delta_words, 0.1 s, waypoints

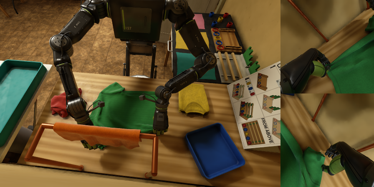R -224 753 175, 2 100 -7, 38 -7 -92, 35, tips 15 22 124, 21 72 126, 4 72 125, -13 73 122, -27 75 109. L 87 766 230, -1 99 -13, 10 13 99, 0, tips 15 -44 122, 19 -58 125, 4 -54 123, -13 -52 122, -27 -54 109. Base. Camera 812, 0 86 52, 100 0 0

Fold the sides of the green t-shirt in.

R down 2 near 1 tipaway 0 open 1t500499501i500500500m500500500r500500500l500500500 L left 1 near 1 tipaway 0t504478489i501517493m500504498r500499500l500500500 B500500500
